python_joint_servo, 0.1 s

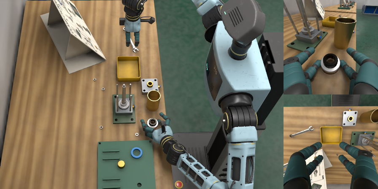R joints 126 61 -113 115 -71 91 141, 416 -242 232, 0 0 -100, 0 100 0, 40, tips 18 -28 131, 19 28 131, -19 28 131, -19 -28 131. L joints -2 64 -46 127 -78 15 -158, 333 56 29, 32 -87 -37, -94 -34 0, 74, tips 18 45 131, 19 -45 131, -19 -31 134, -19 30 134. Torso joints 745. Base. Camera 497 816 1447, -7 -54 -84, -100 6 5
right.servo_j([2.202, 1.059, -1.970, 2.013, -1.237, 1.590, 2.467])
right.gripper.move(0.040)
right.move_thumb(0.018, -0.028, 0.131)
right.move_index(0.019, 0.028, 0.131)
right.move_middle(-0.019, 0.028, 0.131)
right.move_ring(-0.019, -0.028, 0.131)
left.servo_j([-0.034, 1.122, -0.802, 2.222, -1.369, 0.260, -2.752])
left.gripper.move(0.074)
left.move_thumb(0.018, 0.045, 0.131)
left.move_index(0.019, -0.045, 0.131)
left.move_middle(-0.019, -0.031, 0.134)
left.move_ring(-0.019, 0.030, 0.134)
torso.move(0.745)
base.move(0.000, 0.000, 0.000)

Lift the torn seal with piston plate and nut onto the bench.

right.move_middle(-0.019, 0.027, 0.131)
left.servo_j([-0.043, 1.115, -0.789, 2.216, -1.342, 0.273, -2.781])
left.gripper.move(0.082)
left.move_thumb(0.018, 0.050, 0.131)
left.move_index(0.019, -0.050, 0.131)
left.move_middle(-0.019, -0.035, 0.133)
left.move_ring(-0.019, 0.035, 0.133)
